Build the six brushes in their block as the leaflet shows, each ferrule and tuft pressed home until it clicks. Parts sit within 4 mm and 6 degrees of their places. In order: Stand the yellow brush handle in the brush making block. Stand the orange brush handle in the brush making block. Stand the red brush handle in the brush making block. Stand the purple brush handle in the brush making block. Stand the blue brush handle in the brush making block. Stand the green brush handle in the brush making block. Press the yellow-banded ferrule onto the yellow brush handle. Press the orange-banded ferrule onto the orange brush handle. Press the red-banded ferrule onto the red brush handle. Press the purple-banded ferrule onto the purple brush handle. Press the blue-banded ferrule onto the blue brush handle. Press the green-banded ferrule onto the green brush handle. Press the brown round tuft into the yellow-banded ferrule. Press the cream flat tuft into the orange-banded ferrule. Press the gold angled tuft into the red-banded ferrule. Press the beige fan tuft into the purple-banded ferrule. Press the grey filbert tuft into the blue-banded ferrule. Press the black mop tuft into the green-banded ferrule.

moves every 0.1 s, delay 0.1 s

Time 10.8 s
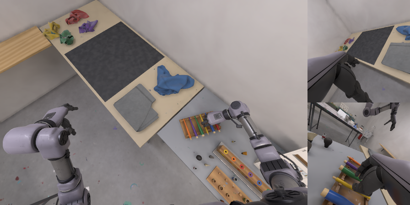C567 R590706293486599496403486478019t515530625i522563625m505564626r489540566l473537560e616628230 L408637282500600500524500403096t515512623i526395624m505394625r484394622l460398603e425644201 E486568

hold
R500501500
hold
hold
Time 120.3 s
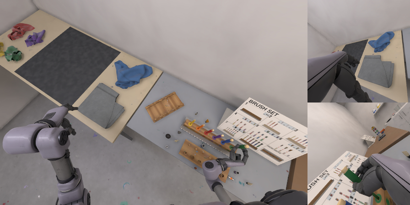C568 R622690257553507584585496447015t515532624i522563625m505561625r489537559l472540551e585637175 L407641285500600500523500403096t515512623i526395624m505394625r484394622l460398603e424648204 E486568

R499505500
R499506500
R500506500
R500506500
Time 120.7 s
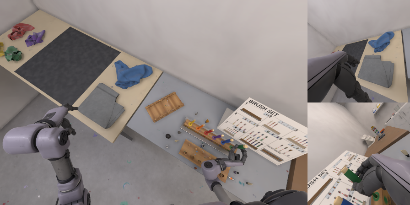C568 R622693257553507584585496447015t515532624i522563625m505561625r489537559l472540551e584638176 L407641285500600500523500403096t515512623i526395624m505394625r484394622l460398603e424648204 E486568

R500505500499500500500
R500505500
R500506500
R500506500
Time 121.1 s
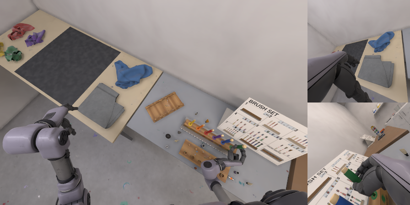C568 R622695257553508584585495447015t515532624i522563625m505561625r489537559l472540551e584639177 L407641285500600500523500403096t515512623i526395624m505394625r484394622l460398603e424648204 E486568

R500506500
R500506500
R500505500
R500506500
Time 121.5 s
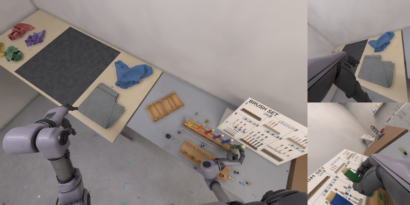C568 R622697257553508584585496447015t515532624i522563625m505561625r489537559l472540551e583640179 L407641285500600500523500403096t515512623i526395624m505394625r484394622l460398603e424648204 E486568

R500506500
R500506500
R500504500
R500502500500500500500
